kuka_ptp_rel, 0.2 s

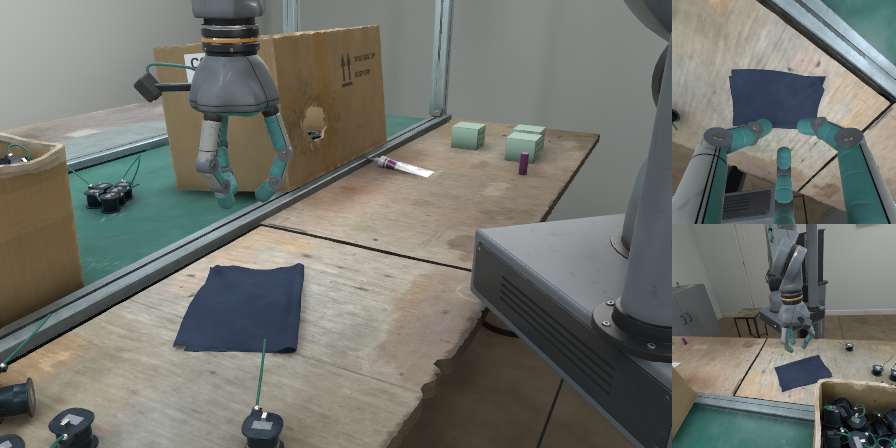R joints -65 32 102 -14 54 94, 266 445 900, 0 0 -100, 74 -68 0, 34, tips 0 -24 147, 22 13 147, -22 13 147. Torso joints 466. Camera -405 523 1115, 90 -26 -36, -27 -96 0

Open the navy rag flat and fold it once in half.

PTP_REL {A1 1.90, A2 4.22, A3 -1.89, A4 0.78, A5 -2.75, A6 14.17}
GRIP(24.8)
SET_thumb({thumb_x 0.0, thumb_y 0.5, thumb_z -2.0})
SET_index({index_x -1.5, index_y -1.2, index_z -2.4})
SET_middle({middle_x 2.7, middle_y -1.7, middle_z -2.4})
